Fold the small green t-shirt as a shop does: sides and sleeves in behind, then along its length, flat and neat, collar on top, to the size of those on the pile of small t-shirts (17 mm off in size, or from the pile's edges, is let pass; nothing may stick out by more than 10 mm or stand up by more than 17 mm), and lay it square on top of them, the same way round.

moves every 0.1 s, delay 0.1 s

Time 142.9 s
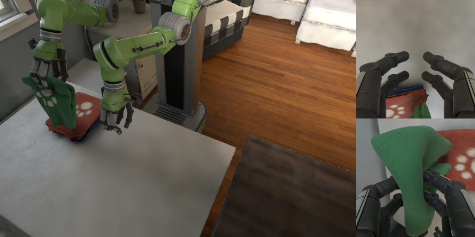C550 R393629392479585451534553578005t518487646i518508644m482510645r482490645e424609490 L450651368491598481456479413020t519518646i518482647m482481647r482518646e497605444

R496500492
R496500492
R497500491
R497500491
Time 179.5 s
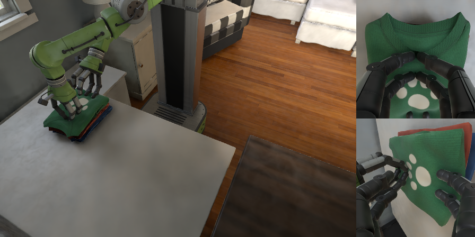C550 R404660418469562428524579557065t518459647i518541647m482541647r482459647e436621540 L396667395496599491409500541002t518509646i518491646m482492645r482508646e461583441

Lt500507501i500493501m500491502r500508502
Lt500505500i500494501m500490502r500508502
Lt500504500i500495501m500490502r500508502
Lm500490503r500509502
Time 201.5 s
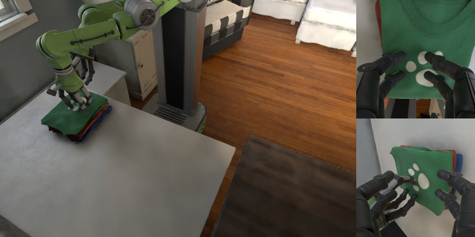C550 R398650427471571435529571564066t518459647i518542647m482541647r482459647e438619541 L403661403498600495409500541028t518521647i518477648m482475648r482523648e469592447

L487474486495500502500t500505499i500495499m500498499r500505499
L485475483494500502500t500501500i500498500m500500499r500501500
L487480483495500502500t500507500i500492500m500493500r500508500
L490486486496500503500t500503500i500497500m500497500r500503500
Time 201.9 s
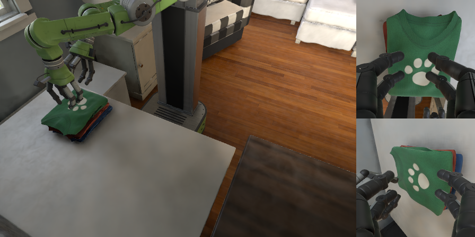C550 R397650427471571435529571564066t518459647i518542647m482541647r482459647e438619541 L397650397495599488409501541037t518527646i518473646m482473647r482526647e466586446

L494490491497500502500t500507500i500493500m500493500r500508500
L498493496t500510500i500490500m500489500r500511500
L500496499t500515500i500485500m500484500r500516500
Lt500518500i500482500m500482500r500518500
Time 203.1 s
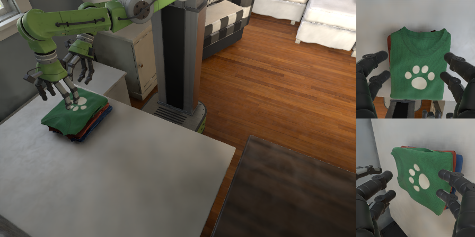C550 R397649428471571435529571564071t518456647i518544647m482544647r482456647e438619541 L396643393492598483409500541088t518552647i518448647m482448647r482552647e466585446

R498487507500501500500t500493500i500508500m500507500r500492500 L523481508496500502500t500506500i500493500m500493500r500507500
R497486507501502500500t500498500i500503500m500503500r500497500 L526480508496500502500t500501500i500498500m500498500r500502500
R496485508t500493500i500508500m500508500r500492500 L529481508496500501500t500507500i500493500m500493500r500507500
R496485509500502500500t500498500i500502500m500502500r500498500 L530483507496500501500t500501500i500499500m500499500r500501500
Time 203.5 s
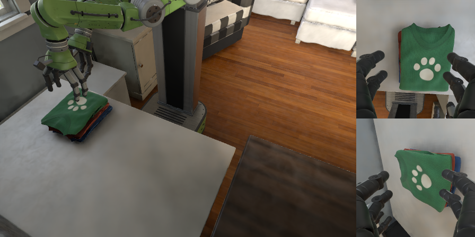C550 R396644431470571436531571564084t518450647i518550647m482550647r482450647e439618542 L405636396489597477409499541099t518558647i518442647m482442647r482558647e475592451

R495484509500502500500t500493500i500507500m500507500r500493500 L532486507495500501500t500507500i500494500m500494500r500507500
R495483509500502500500t500490500i500510500m500510500r500490500 L534488507495500502500t500508500i500490499m500490499r500510499
R495483509500502501500t500487500i500515500m500515500r500485500 L535489507496499502500t500512500i500486499m500486499r500514499
R495484510499503501500t500485500i500517500m500517500r500483500 L536490506496499501500
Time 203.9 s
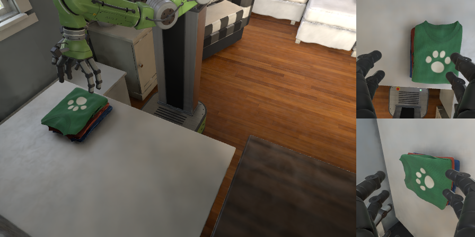C550 R393637434469571437532570563098t518443647i518557647m482557647r482443647e440617542 L418629399486594470409499541112t518564647i518436647m482436647r482564647e487597458

R494484509499503501500t500490500r500488499 L537492505495500501500t500505500i500495500m500495500r500505500
R494485509499503501500t500494500 L536493505495500501500t500503500
R494486508499503501500t500495499 L535494505496500501500
R494487508498503501500t500498499 L534496504496500501500
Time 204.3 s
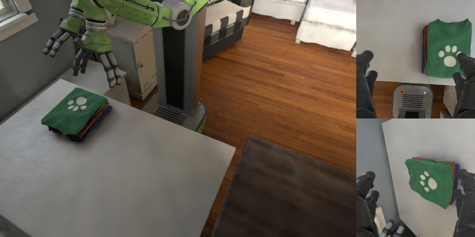C550 R390631438465570437534572561126t518428647i518574647m482574647r482427647e441616543 L432625401483592464409499541126t518573647i518426646m482426646r482574646e500601465

R495488508498503501500 L531497503496500501500
R496489507499502501500 L528498503497499500500
R496490506499502501500 L525498502498499500500
R496492505 L521500502498500500500
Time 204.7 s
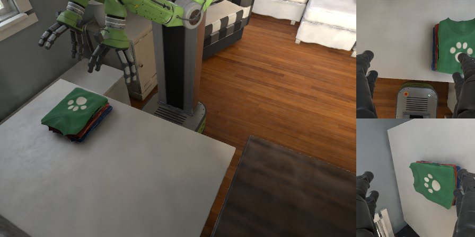C550 R388626441462568437535573558126t518426646i518574647m482574647r482426646e442615544 L445624403481589459409499541126t518574647i518426647m482426646r482574647e510604471

R498495503 L513500501
L505500501499500500500
hold
R500500501500501500500
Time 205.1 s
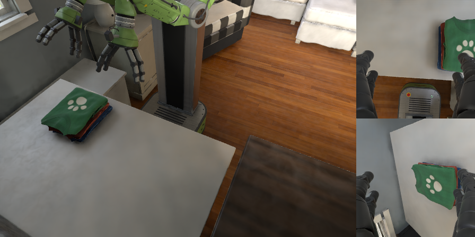C550 R387624442461567437536574557126t518426646i518574647m482574647r482426646e443615543 L451624403481588457409500541126t518574647i518426647m482426646r482574647e514605474

hold
hold
hold
hold
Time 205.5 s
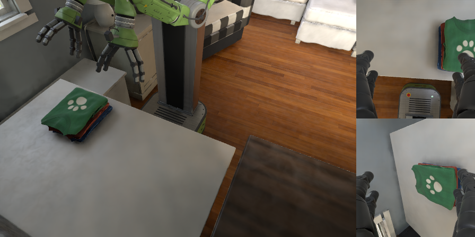C550 R387624442461567437536574557126t518426646i518574647m482574647r482426646e443615544 L451624403481588457409500541126t518574647i518426647m482426646r482574647e514605474

hold
hold
hold
hold
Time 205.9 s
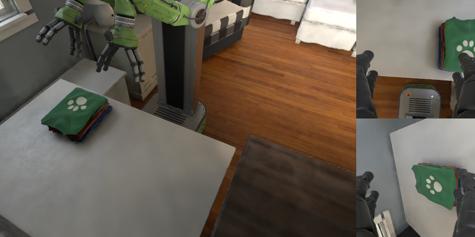C550 R387624442461567437536574557126t518426646i518574647m482574647r482426646e443615544 L451624403481588457409500541126t518574647i518426647m482426646r482574647e514605474

hold
hold
hold
hold
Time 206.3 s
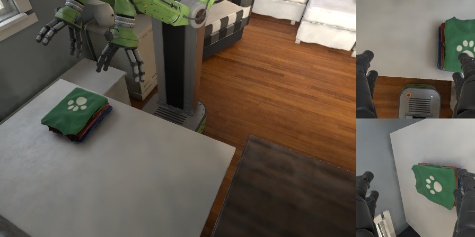C550 R387624442461567437536574557126t518426646i518574647m482574647r482426646e443615544 L451624403481588457409500541126t518574647i518426647m482426646r482574647e514605474

done
